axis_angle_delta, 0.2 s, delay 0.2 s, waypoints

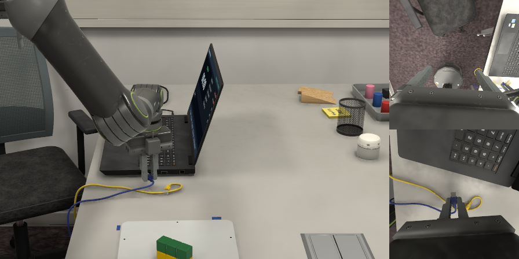R 371 -468 38, 0 0 -100, 38 -93 0, 14. L 604 -53 319, 0 0 -100, 0 -100 0, 110. Camera -1109 -566 778, 92 -1 -38, -1 -100 0

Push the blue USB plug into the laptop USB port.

right position: 1.9 0.0 -0.7; rotation: 0.02 -0.01 -1.00 13.0; gripper: 0.0
left position: 0.0 0.0 0.0; rotation: -0.72 -0.68 -0.11 0.1
